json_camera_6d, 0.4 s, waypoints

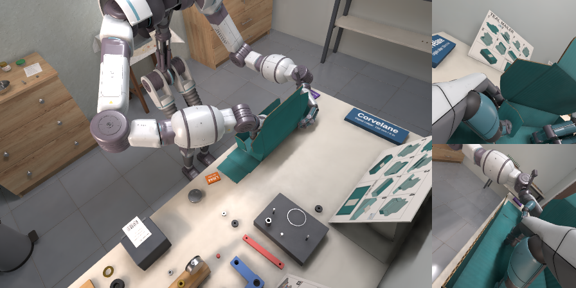R 209 -21 1140, 22 68 70, 70 -61 38, 103, tips 18 -4 154, 27 116 156, 6 123 155. L 365 -104 1167, -59 80 -5, -71 -49 50, 20, tips 22 -40 152, 30 -80 154, 6 -80 154. Base. Camera 907, -10 -63 -77
{"right": {"position": [0.209, -0.021, 1.140], "rotation": [-0.683, -0.405, 0.608, 0.697, -0.610, 0.376], "gripper": 0.103, "thumb": [0.018, -0.004, 0.154], "index": [0.027, 0.116, 0.156], "middle": [0.006, 0.123, 0.155]}, "left": {"position": [0.365, -0.104, 1.167], "rotation": [-0.378, -0.335, -0.863, -0.710, -0.494, 0.502], "gripper": 0.020, "thumb": [0.022, -0.040, 0.152], "index": [0.030, -0.080, 0.154], "middle": [0.006, -0.080, 0.154]}, "base": [0.000, 0.000, 0.000]}

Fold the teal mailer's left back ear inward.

{"right": {"position": [0.210, -0.008, 1.155], "rotation": [-0.687, -0.407, 0.602, 0.699, -0.596, 0.394], "gripper": 0.109, "thumb": [0.022, -0.007, 0.153], "index": [0.030, 0.123, 0.155], "middle": [0.006, 0.124, 0.155]}, "left": {"position": [0.391, -0.122, 1.180], "rotation": [-0.376, -0.335, -0.864, -0.709, -0.496, 0.501], "gripper": 0.029, "thumb": [0.022, -0.033, 0.152], "index": [0.030, -0.085, 0.154], "middle": [0.006, -0.086, 0.154]}, "base": [0.000, 0.000, 0.000]}
